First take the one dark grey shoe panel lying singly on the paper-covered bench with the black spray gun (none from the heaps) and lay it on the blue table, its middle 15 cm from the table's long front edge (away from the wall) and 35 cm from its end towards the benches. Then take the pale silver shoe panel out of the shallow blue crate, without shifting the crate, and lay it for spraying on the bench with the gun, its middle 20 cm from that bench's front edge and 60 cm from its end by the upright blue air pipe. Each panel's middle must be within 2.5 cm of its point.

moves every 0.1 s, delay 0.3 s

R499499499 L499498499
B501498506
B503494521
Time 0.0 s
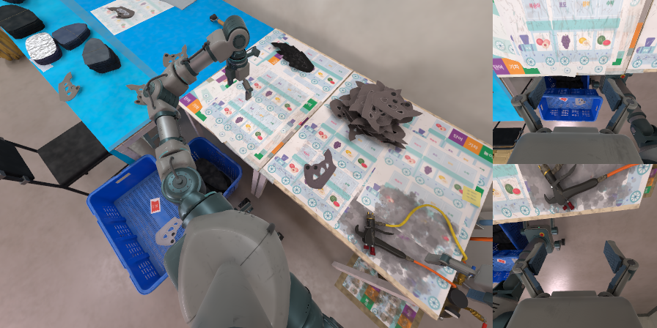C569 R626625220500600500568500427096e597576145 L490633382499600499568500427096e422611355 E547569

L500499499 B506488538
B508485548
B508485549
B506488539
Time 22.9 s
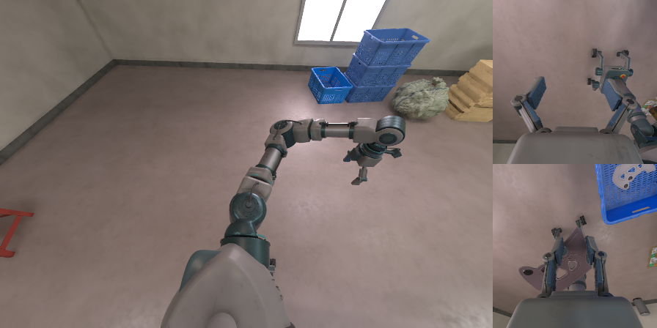C555 R603655181499600499463499407039e557609117 L594638341499600500499500400096e525615368 E590555

E324494
E318494
E316494
E320494
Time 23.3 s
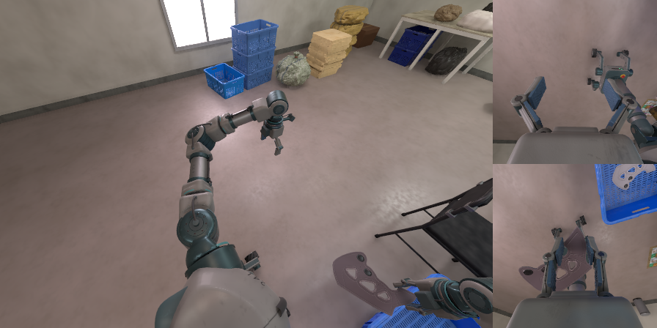C554 R614655242500600499515499401039e607610163 L524638374499600499550500413096e452615363 E560554

E327494
E337495
E351495
E369496
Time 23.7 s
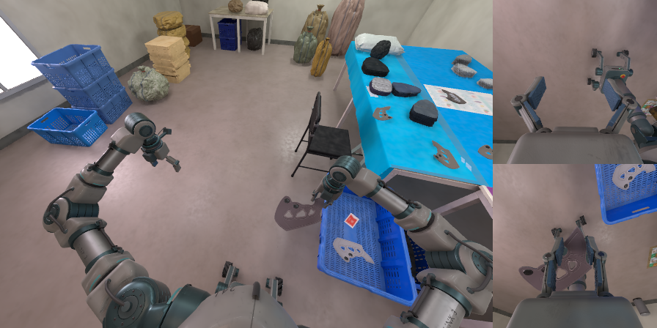C552 R563655327501600499586499449039e619610271 L404639343500600499599500483096e366616280 E509552

E391496
E414497
E439498
E465499
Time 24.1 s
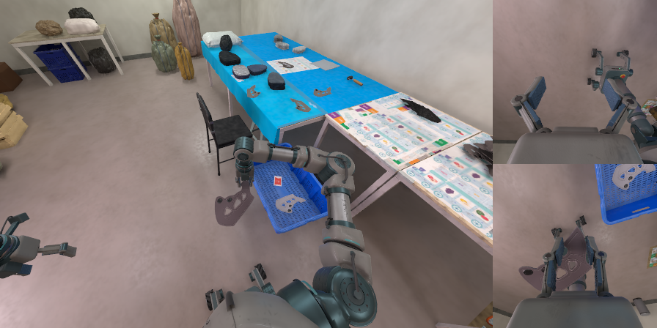C551 R488656347501600500599499513039e567611338 L354639261501600499588500548096e363616188 E471551

hold
hold
hold
hold
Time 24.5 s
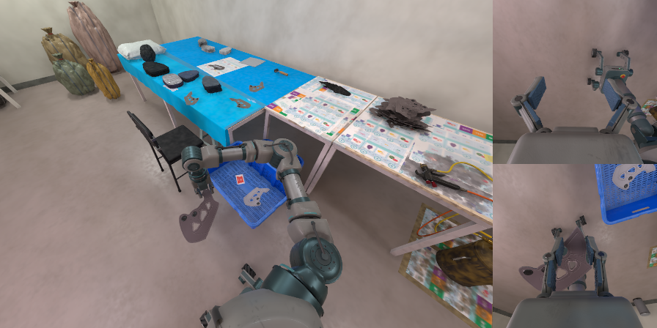C550 R453656339501600500590499543039e530611354 L351639216501600499569500572096e382616149 E453550

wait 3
B502500500
B507500500
B512500499
B517500499
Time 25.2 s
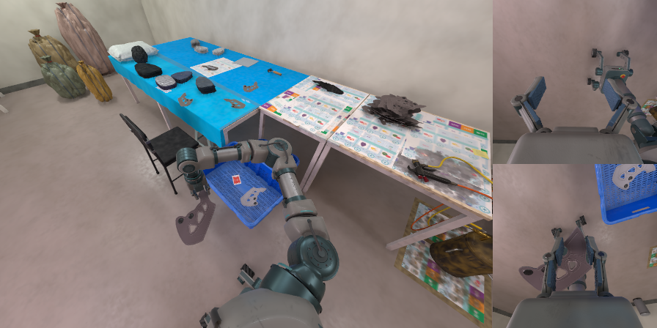C550 R450656338501600500590499545039e528611355 L351639213501600499568500574096e384616146 E452550

B522500499
B528500499
B532499498
B537499498
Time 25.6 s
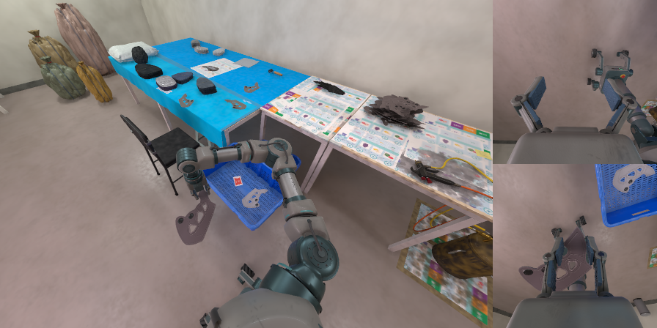C550 R450656338501600500590499545039e528611354 L351639213501600499568500574096e384617146 E452550

B541499498
B545499498
B549499497
B553499497
